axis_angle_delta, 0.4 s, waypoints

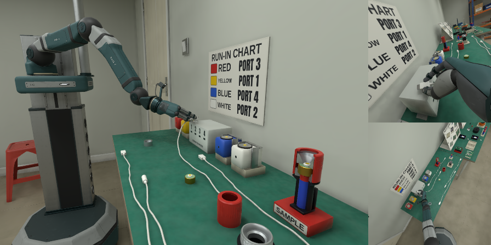R 516 625 909, -3 88 -47, 100 3 0, 2, tips 12 33 124, 22 57 126, 7 44 64. Base. Camera 1272 363 1060, -94 28 -21, 29 96 -1

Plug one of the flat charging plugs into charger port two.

position: 2.9 -6.0 -0.4; rotation: -0.56 -0.02 -0.83 4.8; gripper: 0.0; thumb: 0.8 1.5 -0.5; index: -0.4 -1.5 -0.6; middle: 0.0 0.1 0.0
base: 0.0 0.0 0.0
